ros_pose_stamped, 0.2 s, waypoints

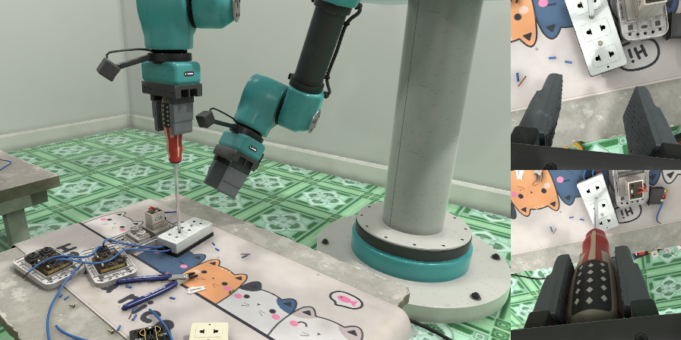R 719 -105 512, 1 1 -100, 7 -100 -1, 34. L 623 -101 380, 55 -4 -83, -23 -97 -10, 56. Camera 1073 484 660, -64 -70 -32, -74 68 1
right_pose: {position: {x: 0.7189, y: -0.1045, z: 0.5124}, orientation: {x: -0.999, y: -0.034, z: -0.004, w: 0.003}}
right_gripper: {position: 0.0345}
left_pose: {position: {x: 0.6226, y: -0.1013, z: 0.3805}, orientation: {x: -0.948, y: 0.127, z: -0.290, w: 0.016}}
left_gripper: {position: 0.0560}

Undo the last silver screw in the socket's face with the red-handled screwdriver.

right_pose: {position: {x: 0.7122, y: -0.1048, z: 0.4875}, orientation: {x: -0.970, y: -0.245, z: 0.000, w: 0.001}}
right_gripper: {position: 0.0001}
left_pose: {position: {x: 0.6229, y: -0.1014, z: 0.3798}, orientation: {x: -0.949, y: 0.127, z: -0.289, w: 0.016}}
